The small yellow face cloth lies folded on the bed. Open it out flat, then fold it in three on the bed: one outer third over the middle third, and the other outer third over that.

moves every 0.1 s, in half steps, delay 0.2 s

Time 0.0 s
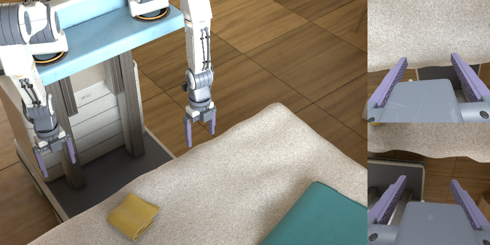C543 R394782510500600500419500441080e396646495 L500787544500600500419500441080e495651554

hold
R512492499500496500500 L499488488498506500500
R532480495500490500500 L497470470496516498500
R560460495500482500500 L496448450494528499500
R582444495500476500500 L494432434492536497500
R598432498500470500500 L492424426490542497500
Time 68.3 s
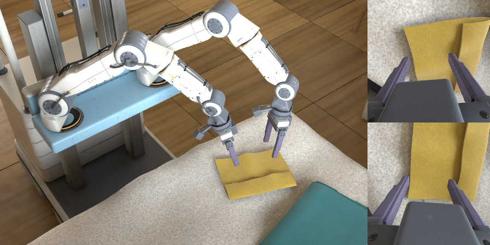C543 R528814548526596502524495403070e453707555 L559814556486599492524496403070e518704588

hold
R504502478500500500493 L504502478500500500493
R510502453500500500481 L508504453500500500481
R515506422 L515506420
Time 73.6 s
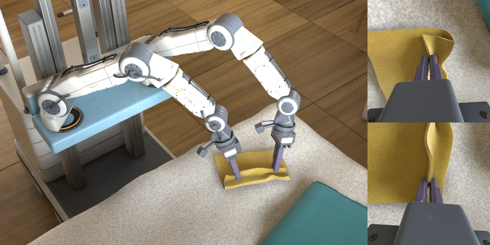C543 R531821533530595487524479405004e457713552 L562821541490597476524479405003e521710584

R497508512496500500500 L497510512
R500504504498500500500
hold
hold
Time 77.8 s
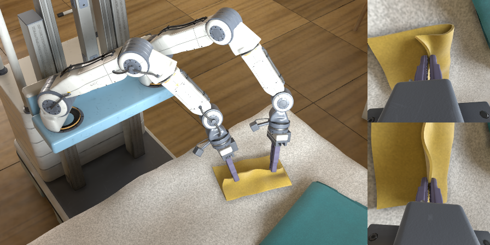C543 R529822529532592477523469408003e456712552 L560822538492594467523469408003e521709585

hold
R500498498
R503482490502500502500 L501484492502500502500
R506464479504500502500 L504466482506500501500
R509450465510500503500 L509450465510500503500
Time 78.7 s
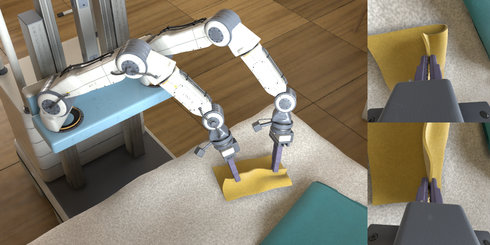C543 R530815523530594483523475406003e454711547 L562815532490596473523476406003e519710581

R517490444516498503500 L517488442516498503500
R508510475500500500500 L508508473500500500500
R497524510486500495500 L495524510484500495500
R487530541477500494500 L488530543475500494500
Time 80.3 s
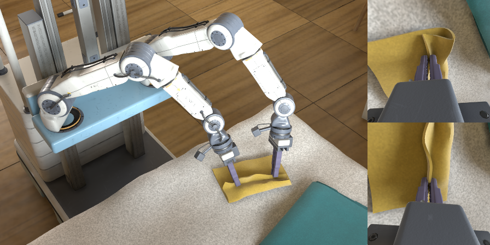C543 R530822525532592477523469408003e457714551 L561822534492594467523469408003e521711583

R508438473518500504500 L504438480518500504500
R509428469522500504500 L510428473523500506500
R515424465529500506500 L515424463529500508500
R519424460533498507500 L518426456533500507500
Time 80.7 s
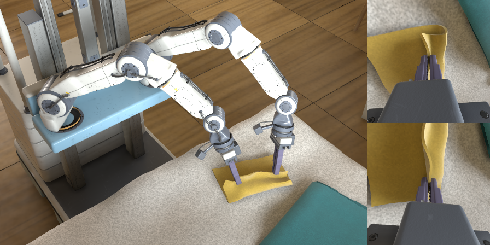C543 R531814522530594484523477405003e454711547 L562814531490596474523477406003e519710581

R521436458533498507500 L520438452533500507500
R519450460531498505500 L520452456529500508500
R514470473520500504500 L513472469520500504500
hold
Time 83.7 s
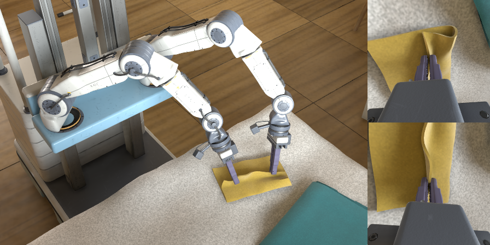C543 R529822527533592477523469408003e456713552 L560822537492594467523469408003e521710584

R497498512500500500524 L497500514500500500524
R496496520 L496496522
R494492527502500502506 L492492527502500500505
R491484539506500501500 L489486537506500501500
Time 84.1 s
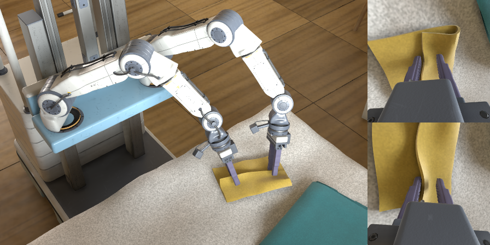C543 R529822529533592477523469408027e456712553 L560822539492594467523469408027e521709585

R486478549512500503519 L488478547512500503520
R483472556521500506500 L486470553521498506500
R482468554529498510518 L484466554529498508518
R484466548535496509500 L486466547535496509500
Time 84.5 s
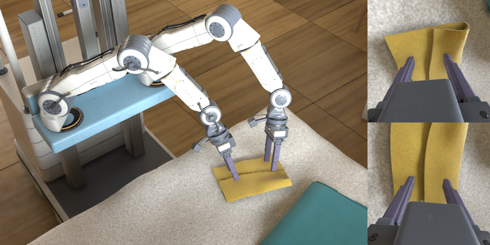C543 R527819536531593483524475406052e454709555 L558819546491596472524475406052e519705588

R487468541535494507500 L489470539535496507500
R492478527525496506500 L494480525525496506500
L497490512514498503500
hold
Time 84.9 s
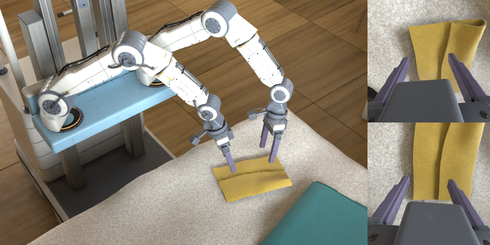C543 R524814543527596500527493404070e452706553 L556814552487599489527493404070e517703587

R500500502502500500500
R500500500
hold
hold
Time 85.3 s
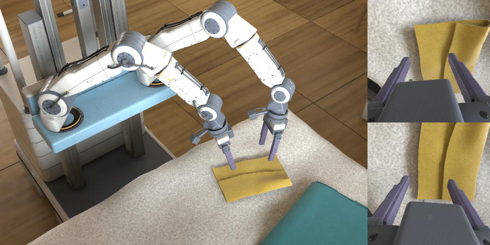C543 R524814544526597503527495404070e452706553 L556814553486599492527496404070e517703587

R502514496508500501500 L503514490508500501500
R503528492516500505503 L506528479516500505500
R505544486523500506500 L508544471523500506500
R503550486523500506500 L507548469523500506500
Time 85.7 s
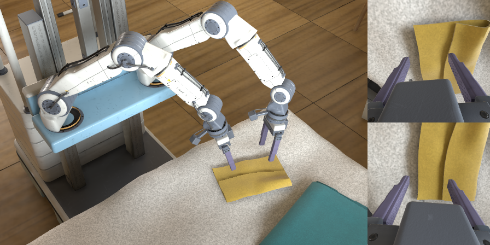C543 R525815543525597506527499404073e453708551 L556816551485599495527499404070e518706584

R501548490516500505500 L504548478516500505500
R500542496 L503542488
R502526498 L502526496
R502512496
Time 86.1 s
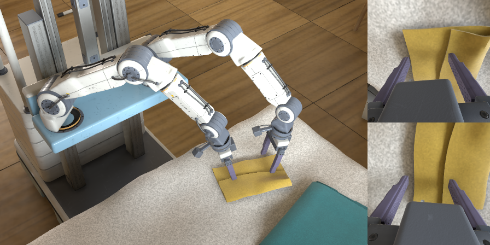C543 R525823542522596516527510404073e456715546 L557823548482598506527511404070e521716577

R503506488 L502506496500500500503
R504506480 L501506492500500500503
R506506473 L501504490500500500503
R506506473 L501504490500500500503
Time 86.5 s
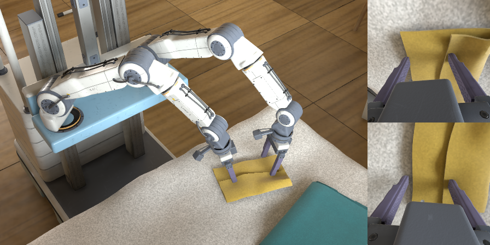C543 R526824540523596516527510404073e457716545 L558824547482598506527510404070e521717577

R504502480 L499502492
R501498490 L500496496
R498486498 L498484500
R497474508498500500503 L497474508498500500500
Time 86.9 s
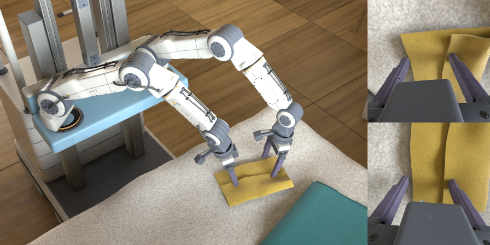C543 R527824537522596516527510404073e457717543 L558824546482598505527510404072e521718576

R492476527486500497500 L492476525486500497503
R488486543473500492500 L487484541471500492500
R489494541473500492500 L489494539473500492500
L494498525
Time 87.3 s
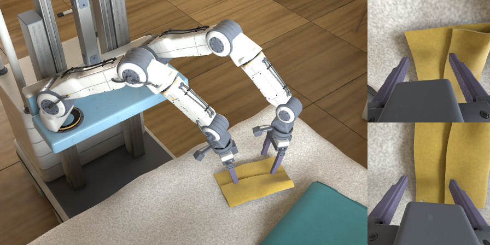C543 R526821540524597510527503404076e455713547 L557821549484599499527503404076e520711581

hold
hold
hold
hold
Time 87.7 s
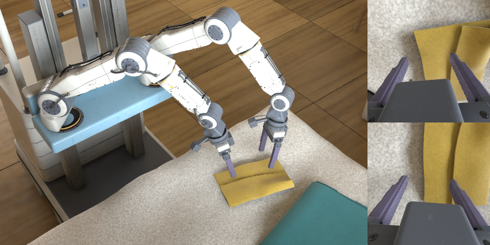C543 R525821543526597503527496404076e455710551 L556821552486599492527496404076e519707584

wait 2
R503500486500496500493 L499500486500498500493
R507502467500494500482 L499500470500494500483
R512502447500492500500 L500502452500492500500
R515504439498490498496 L501504444498490500497
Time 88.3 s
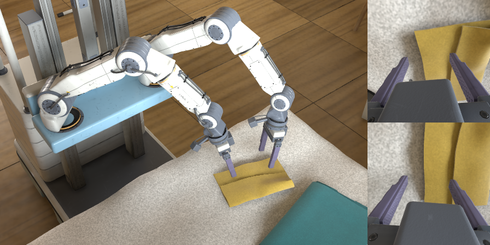C543 R525821542526597503528496404058e455711550 L556821551486599492527496404059e519708584

R511514445 L500514450498492500500
R509528459498494500500 L501526464498494500500
R504534478 L500534480
R501532490500498500500 L499532490
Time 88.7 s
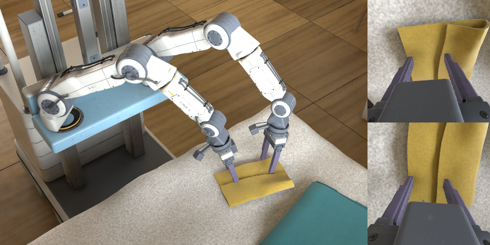C543 R527822533526596504532495405054e456715545 L556822542486599491532495405056e519712579

R502520498 L500520496
R500512500
hold
hold
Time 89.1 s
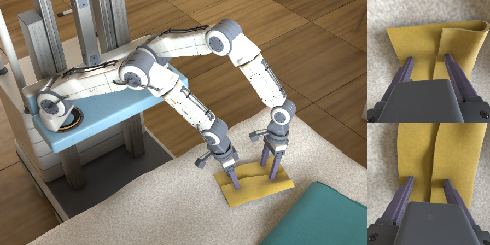C543 R528826531526596504533495406054e457717544 L556826541487599490533495406056e520714578

hold
R501510494500500500506 L500508496500500500503
R503510490502500502513 L501508494502500500507
R503510488 L501508494
R503510488502500502507 L499508494502500500504
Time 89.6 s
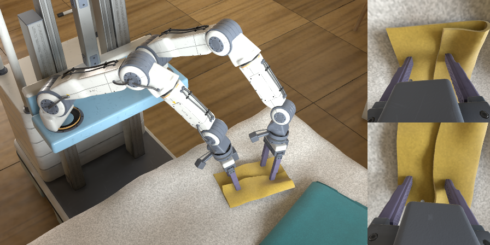C543 R528826530526596504533495406066e457717543 L556826540487599490533495406062e520714578

R501510490 L500508496
R499510492500500500503 L500508496
hold
hold
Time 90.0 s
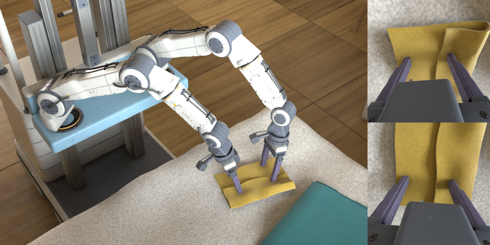C543 R529826529526596505533496406075e457718542 L557826539487599491533496406065e520715577

R498510498
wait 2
R498494498 L498492500
R496478502500500502497 L498476504500500502505
R492470521 L498468520
R487470541 L499470540
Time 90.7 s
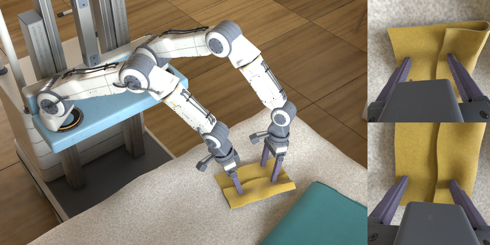C543 R529825528526596505533496406074e457718542 L557825539487599491533496406066e520714577

R485480556 L499480554
R484490554 L499490554
R487496539 L497496538
R494498521 L498500520500500500503
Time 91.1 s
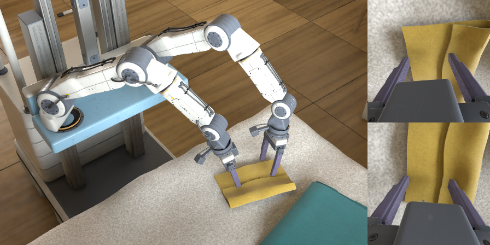C543 R527821535526597505534496406072e455712547 L556821545486599491533496406070e519709582

L499500508
L500500502
hold
hold
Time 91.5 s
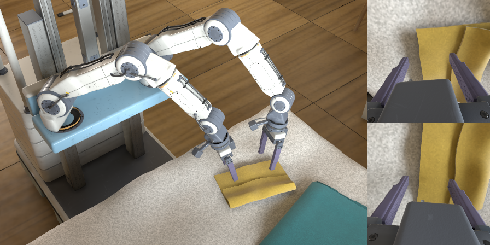C543 R525821538526597505534496406072e455711548 L556821549487599491533496406073e519708584

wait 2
R499516494498502500497 L501516494500502500496
R501530490498504500497 L503530488500504500500
R501540490 L503540488
R499536494 L503536492
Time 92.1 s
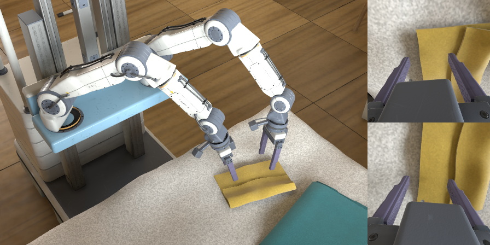C543 R525823538525597504533496406069e456713548 L556823548486599491533496406069e520710583

R500524498 L502524498
hold
hold
hold
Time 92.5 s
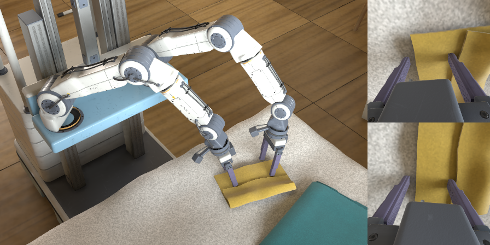C543 R526826537526597504532495405069e457715547 L557827547486599491532496405069e521712581

R501508494500500500491 L501508494500500500492
R503508488500500500486 L503506490500500500487
R505506486510500503500 L503504488510500503500
R501502490521500508497 L501500492521500508497
R499498494533500511500 L499496494533500511500
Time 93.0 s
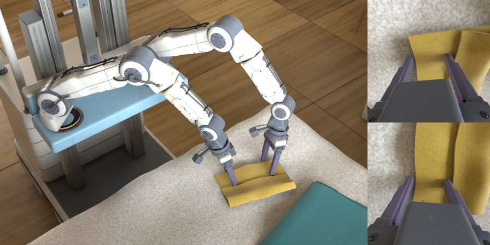C543 R526826536526596504532495405055e457716546 L557827546487599491531495405056e521713581

R500496496537500513500 L500494496537500513500
R500494496541500515500 L500494496541500513500
R500494496541500515497 L502494496541500515497
R501496494543500514500 L501494494543500514500
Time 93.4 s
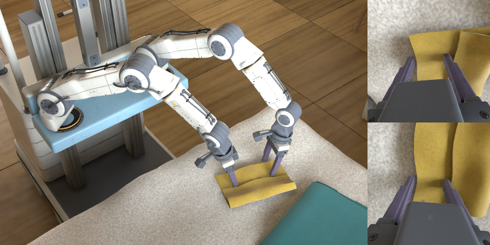C543 R526825535521596520531512406051e458721540 L558825545481598507531513406053e522721575

R501496494541500513496 L501494494541498513496
R501502492531500509500 L501500492531498509500
R501506492516500505490 L501504494516500505490
R499510492498498500490 L501510494498500500490
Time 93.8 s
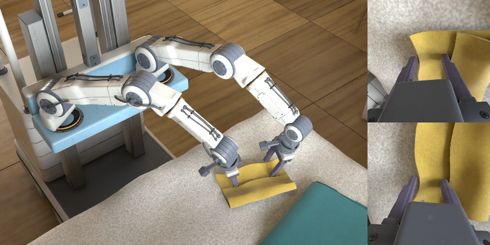C543 R527823533514590541529536411043e459732532 L558823544474592529530536411045e523736568

R500512496484500495500 L500510496484500495500
R500516498469500491500 L500514498469500491500
R500518498461500487497 L500516498461500487497
R498520498457500486500 L498518500457500486500
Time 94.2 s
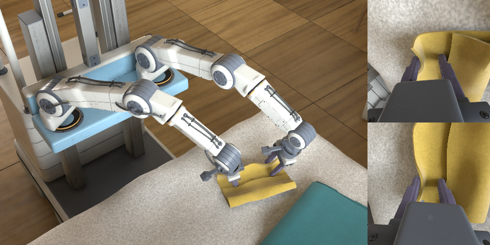C543 R527824532514591540530535411033e459730534 L558824543474593527530535411034e523733569

R498518500455500486500 L498516500455500486500
R496510502455500488500 L498510504457500486500
R495504506459498487490 L497502506461498485490
R495500508471498492500 L497498510473498490500
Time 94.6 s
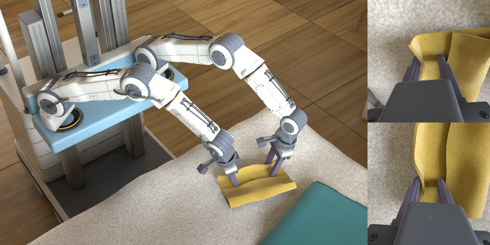C543 R527826532522596517531509405029e458719541 L558826543482598504531509405031e522719576

R497498508486500495492 L497498510486498495490
R497500508 L497500510494500499490
R497500508 L497500510
R497502508 L497500508500500500503
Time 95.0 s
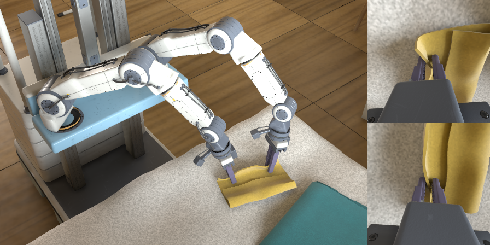C543 R527826533526596502532493405012e457715546 L558826544487599489532493405011e521713581

hold
hold
R500500502500498500494 L500500500500500500493
R500500502500500500494 L500500500500500500493
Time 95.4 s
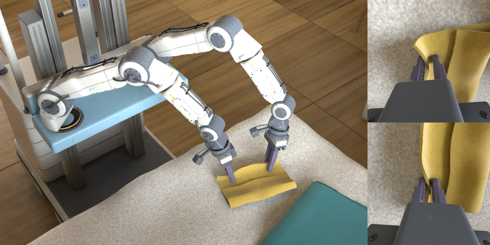C543 R526826534527596502531493405012e457715547 L557826545487599488532493405014e521712581

L500500500500500500495
R500500500500500500500
hold
hold
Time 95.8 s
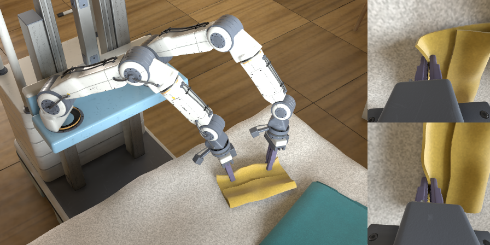C543 R526826534527596502531493405004e457715547 L557826545487599488532493405002e521712581

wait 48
R502484496506500501500 L502482496506500501500
R503466492514500505500 L503464492514500505500
R506446481521500506500 L507444483521500506500
R510438473525500508500 L510438473525500508500
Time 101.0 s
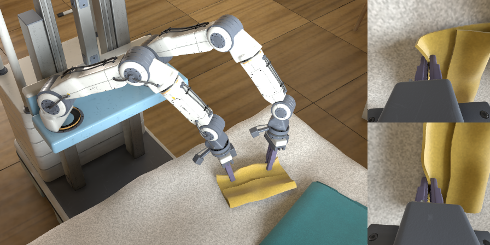C543 R526825534526596503532495405004e456715546 L558825545487599490532495405002e520712581

R515442459527500508500 L514440457527500510500
R520452446529500510500 L519450444529500510500
R519474440527500510500 L519474438527500508500
R519496442525500508500 L519496440523500506500
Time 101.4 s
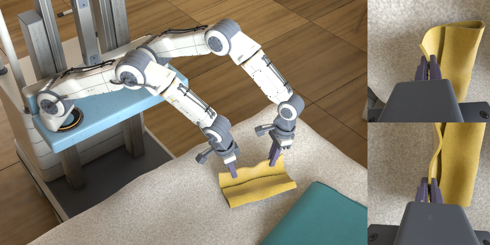C543 R528815529522596516531509406004e455717539 L560815540482598503532509406002e520718575

R514516453519500506500 L516518450518500504500
R511530463514500505500 L511534461512500503500
R508538475 L506542475
R505540486 L505544484502500500500
